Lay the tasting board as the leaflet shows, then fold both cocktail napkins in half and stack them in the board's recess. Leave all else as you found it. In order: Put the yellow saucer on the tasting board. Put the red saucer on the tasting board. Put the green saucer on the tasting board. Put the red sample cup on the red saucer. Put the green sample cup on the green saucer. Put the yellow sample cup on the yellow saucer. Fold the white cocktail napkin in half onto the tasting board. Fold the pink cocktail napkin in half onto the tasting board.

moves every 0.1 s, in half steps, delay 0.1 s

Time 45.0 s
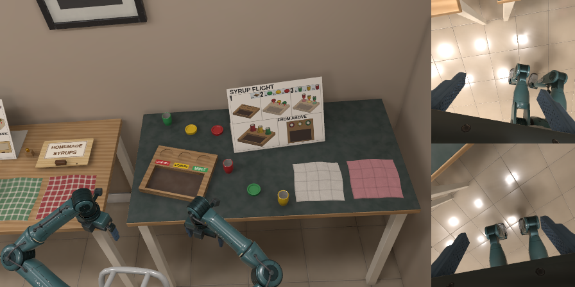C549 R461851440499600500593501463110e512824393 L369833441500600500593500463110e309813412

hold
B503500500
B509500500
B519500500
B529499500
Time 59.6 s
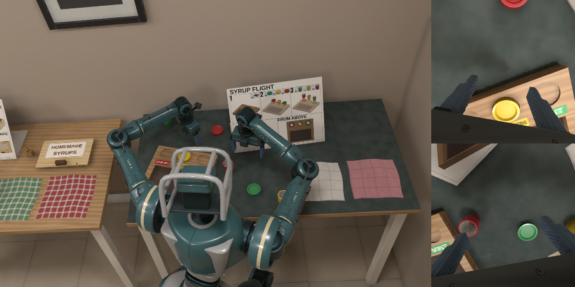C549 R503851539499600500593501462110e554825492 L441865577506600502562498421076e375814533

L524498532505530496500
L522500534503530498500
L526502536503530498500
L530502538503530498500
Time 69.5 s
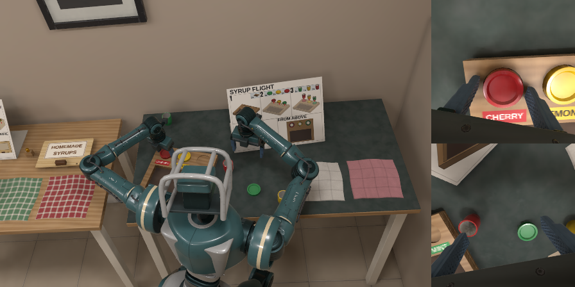C549 R503851539499600500593501462110e554825492 L408877566507599511585500448071e348827511

R544502473500510500500e551474465 L504446495
R556504464500512500497e560468454 L510440493500502500500
R562504463500512500500e563464444 L529452486498504501500
R565504463500514500497e558464440 L550474474497506502500
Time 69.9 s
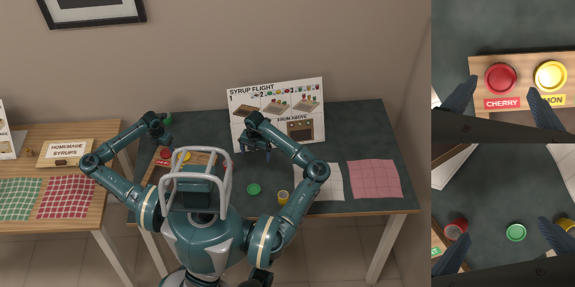C549 R512852533500600501590501456103e563820485 L409867565507599511585500447077e348824511

R563502464498514501500e551464438 L567488466497508502500
R563500464498514501497e547474442 L573492464497508502500e534470533
R563502464500514500500e544492445 L575494463497508502500
R566504465499514498500 L575494463497508502500
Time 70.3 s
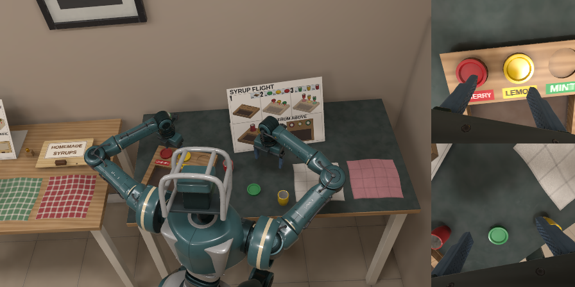C549 R525852525499600501585501447097e574813473 L423864558506600508582500443077e354820517

R566504465499512498500 L575498460496508501500
R563502464500512500495 L577500459497508502500
R561502461500514500500 L577500459497508502500
R562504460500514500497 L575498460498508501500
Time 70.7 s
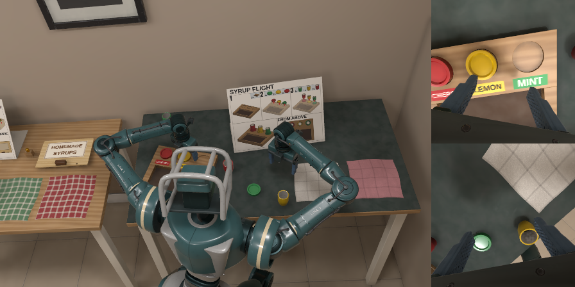C549 R538853518499600501580501439092e583815462 L439864549504600506579501438077e363814525

R564506459499514498500 L572498460497508500500e558472529
R565506460499514498497 L573496457496508501500e564470527
R564506459498514501500 L572494460497508502500
R561506458498516501500 L571494461497508502500
